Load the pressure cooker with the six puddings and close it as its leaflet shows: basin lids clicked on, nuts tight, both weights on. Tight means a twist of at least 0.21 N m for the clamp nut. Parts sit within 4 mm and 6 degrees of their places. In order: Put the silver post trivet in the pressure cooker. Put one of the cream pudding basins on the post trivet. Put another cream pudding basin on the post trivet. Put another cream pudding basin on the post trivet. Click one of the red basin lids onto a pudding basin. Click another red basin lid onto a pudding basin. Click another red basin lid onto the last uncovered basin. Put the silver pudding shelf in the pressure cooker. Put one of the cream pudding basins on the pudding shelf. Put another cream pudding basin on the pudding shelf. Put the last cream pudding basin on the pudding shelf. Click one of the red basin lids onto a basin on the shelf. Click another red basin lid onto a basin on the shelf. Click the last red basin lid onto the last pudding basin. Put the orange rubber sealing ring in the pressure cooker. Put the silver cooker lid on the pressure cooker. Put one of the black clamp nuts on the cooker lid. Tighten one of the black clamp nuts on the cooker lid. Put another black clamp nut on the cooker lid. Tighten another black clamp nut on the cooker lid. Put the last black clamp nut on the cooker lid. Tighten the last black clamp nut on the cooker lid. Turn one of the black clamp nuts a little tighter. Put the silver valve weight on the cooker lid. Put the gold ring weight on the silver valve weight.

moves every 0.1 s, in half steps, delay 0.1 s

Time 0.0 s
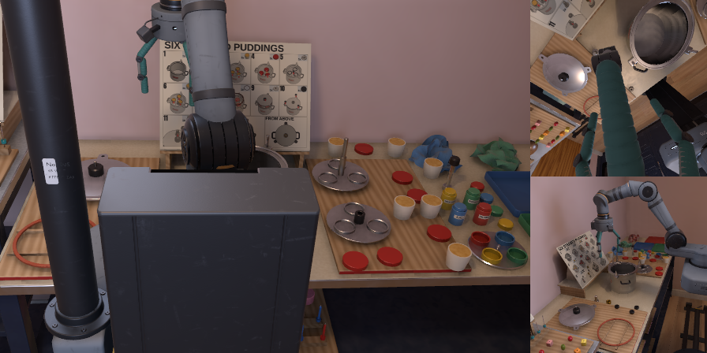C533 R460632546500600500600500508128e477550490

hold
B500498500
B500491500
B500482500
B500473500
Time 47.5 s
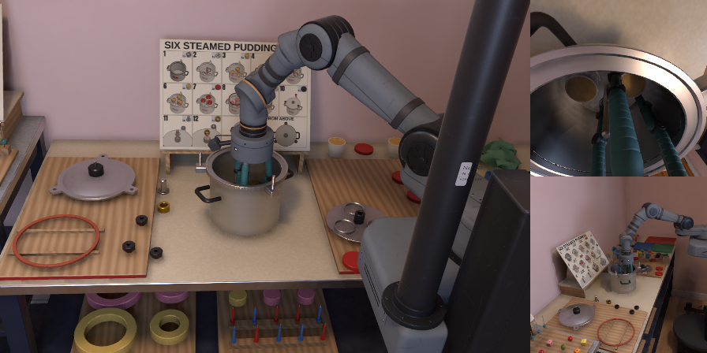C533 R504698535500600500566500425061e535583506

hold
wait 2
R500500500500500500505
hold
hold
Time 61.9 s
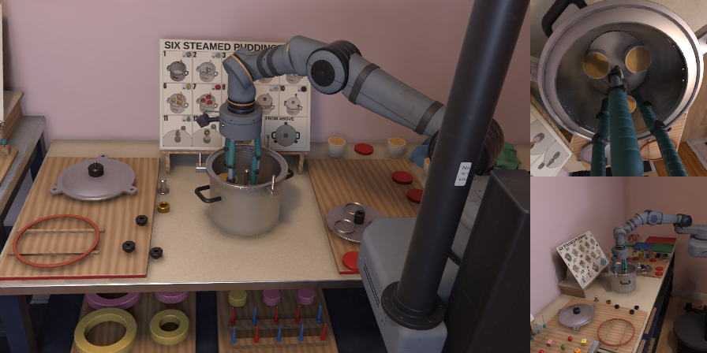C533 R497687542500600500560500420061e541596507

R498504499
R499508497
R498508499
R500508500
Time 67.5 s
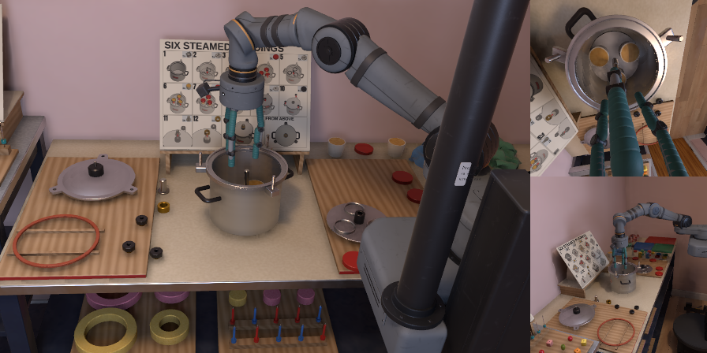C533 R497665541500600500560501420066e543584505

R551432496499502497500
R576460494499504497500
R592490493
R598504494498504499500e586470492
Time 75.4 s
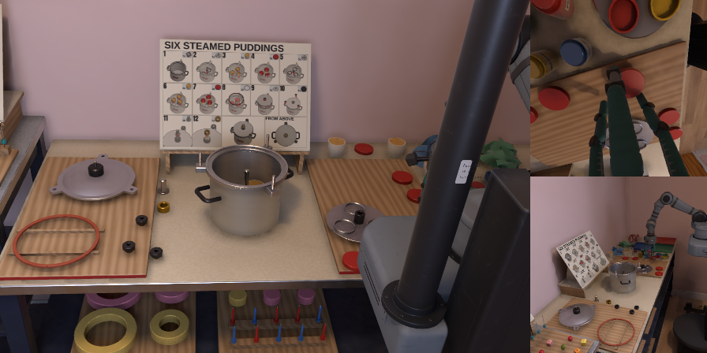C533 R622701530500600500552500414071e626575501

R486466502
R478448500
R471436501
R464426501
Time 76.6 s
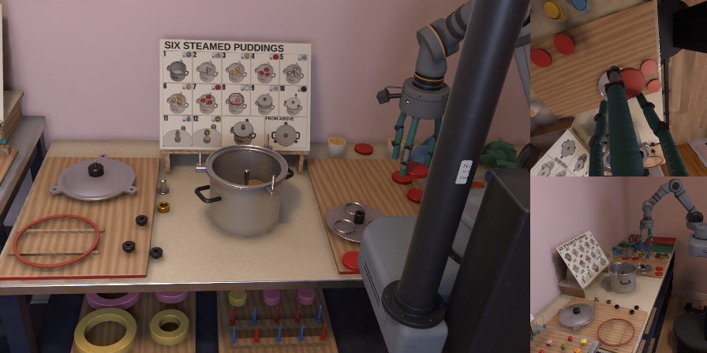C533 R595660530500600501552500414071e616553486

R408490502
R405498503e447516514
R404500505
R407500504
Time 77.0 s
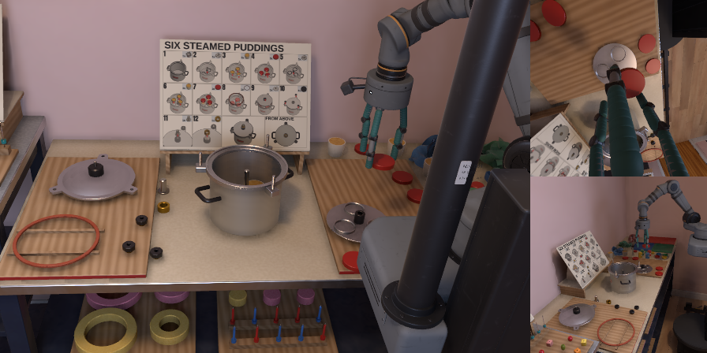C533 R574658531501600500552499414071e604554489

R409500505
R407500504
R407498504
R406500506
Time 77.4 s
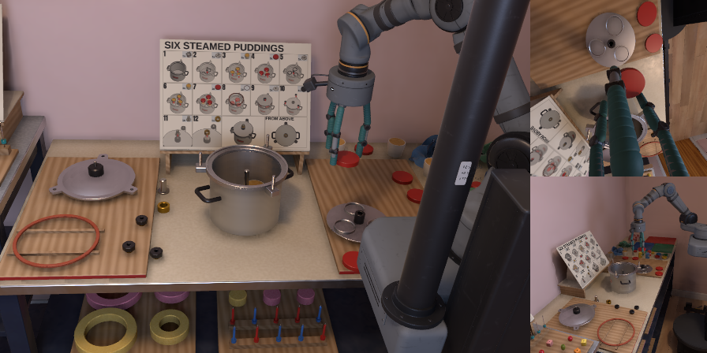C533 R554657533501600500552499414071e591558493

R406502506
R405502503
R406500502
R407498504
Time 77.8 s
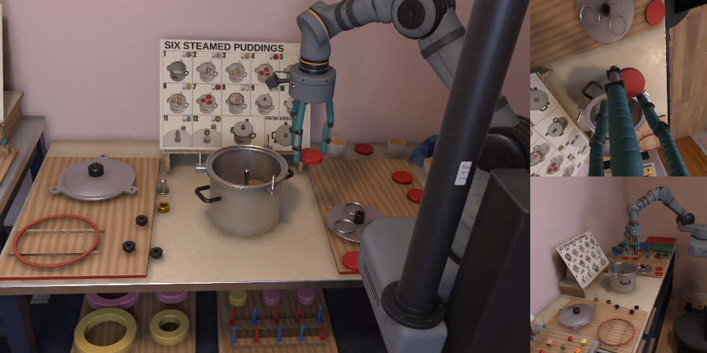C533 R533658534501600499552499414071e575563497

R408500507
R411502506e433536510
R418508505
R441530503
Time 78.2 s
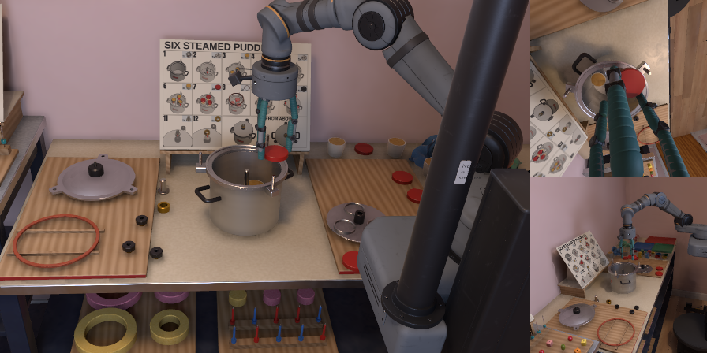C533 R513658535501600499552499414071e559570500

R463550502
R484554501
R496546498
R501536498
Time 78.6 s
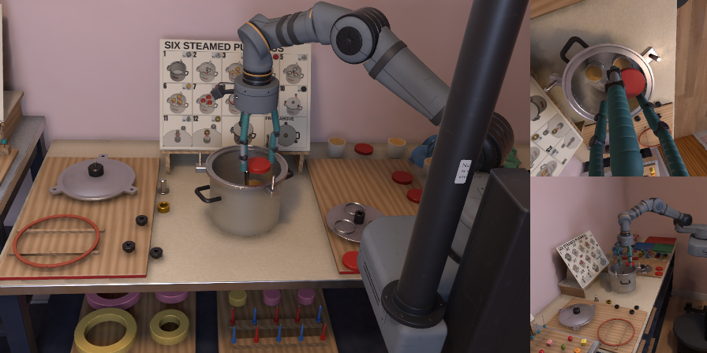C533 R505668535501600499552499414071e551578502

R500524500
R500514500
hold
hold
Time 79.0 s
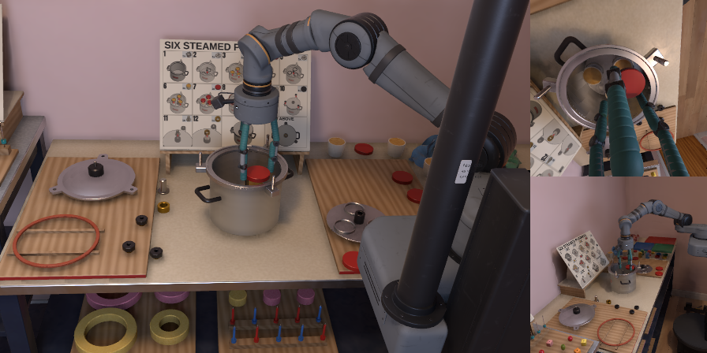C533 R505673535501600500552500414071e550580502

hold
hold
R499514502
R499528502
R497536501
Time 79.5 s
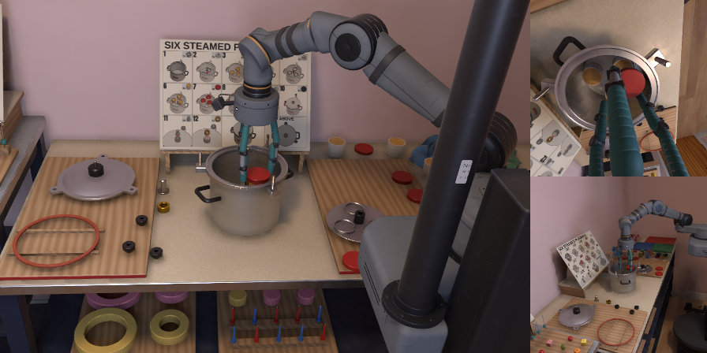C533 R505675535501600500552500414071e550581502

R497538501
R499540502
R500540500
R500538500
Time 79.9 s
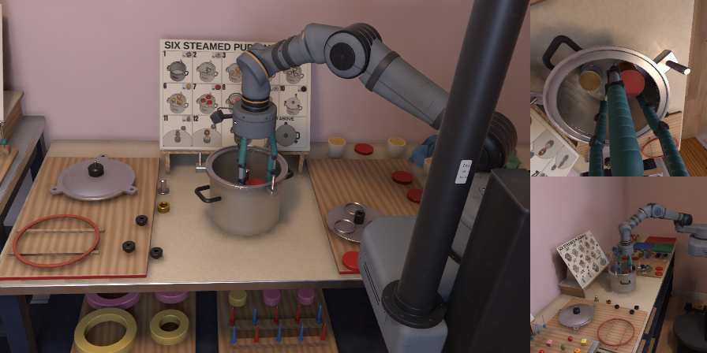C533 R505683536501600500552499414071e549586504

R499534502
R501528503
R501522503
hold
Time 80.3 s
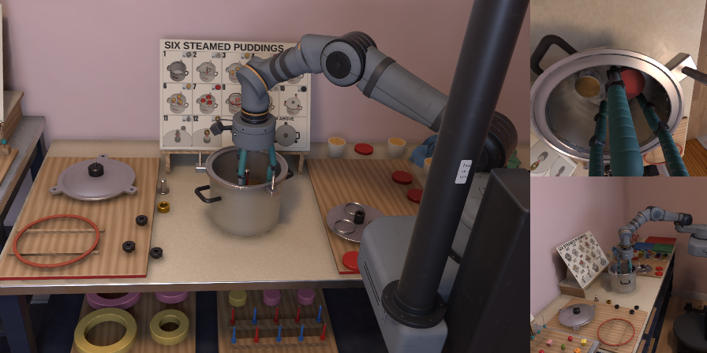C533 R505690536501600500552500414071e548590505

R500502500
hold
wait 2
R499502497
R498504495
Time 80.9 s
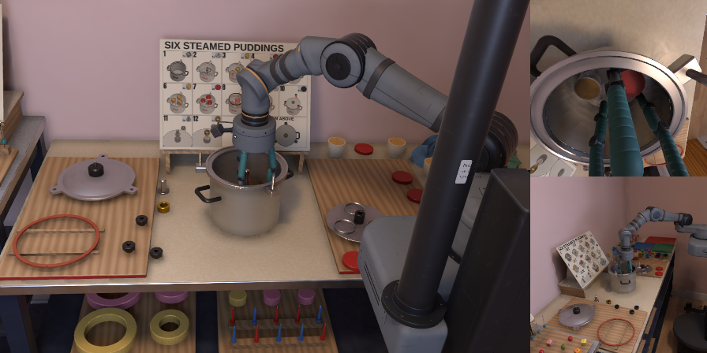C533 R505691536500600500552500414071e548591505

R500506496
hold
R500504500
R498504499
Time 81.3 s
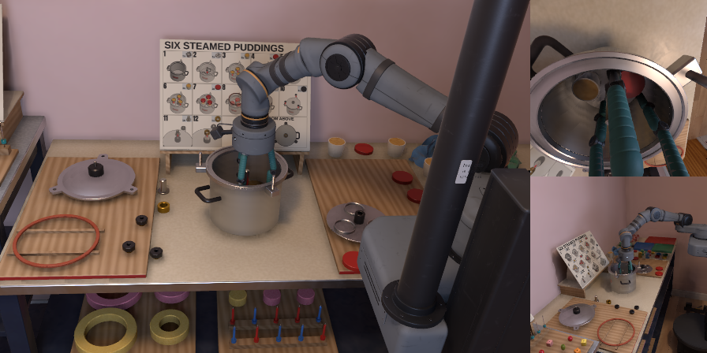C533 R505692535500600500552500414071e547592504

R498504499
R500504500
R499504502
R499504502
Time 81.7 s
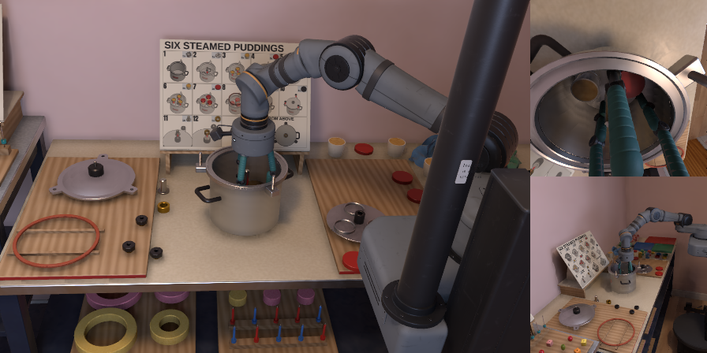C533 R505693535500600500552500414071e547592504

R500504500
R500504500
R500506500
R500500500
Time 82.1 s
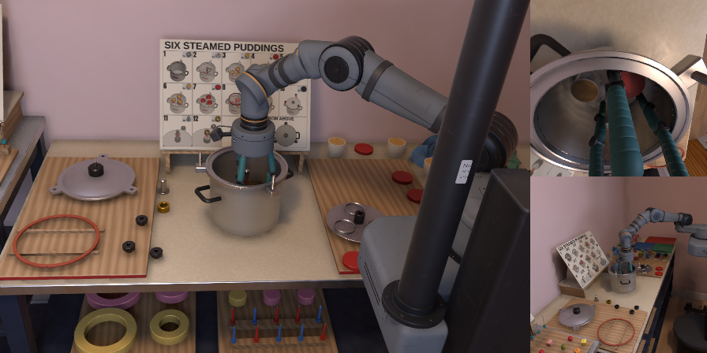C533 R505694535500600500552500414071e547593505

hold
hold
hold
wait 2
R500500500500500500493
